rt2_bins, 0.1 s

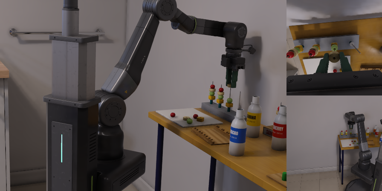R 538 -339 970, 0 0 -100, -64 -76 0, 27. Base. Camera -1405 -838 1352, 88 41 -22, 43 -90 4

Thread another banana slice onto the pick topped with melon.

0 128 128 126 128 128 128 204 128 128 128
